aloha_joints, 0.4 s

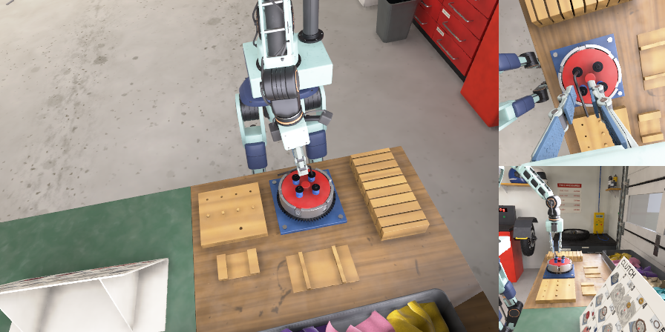R joints 8 20 0 118 10 44 -106, 442 -18 160, 0 13 -99, 100 2 0, 26. Torso joints 430. Base. Camera 1023 -134 903, -63 -2 -77, 13 98 -13
[0.132, 0.342, 0.004, 2.056, 0.181, 0.767, -1.853, 0.19, 0.430, 0.000, 0.000, 0.000]

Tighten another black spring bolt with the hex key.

[0.123, 0.334, 0.007, 2.068, 0.181, 0.762, -1.842, 0.19, 0.430, 0.000, 0.000, 0.000]
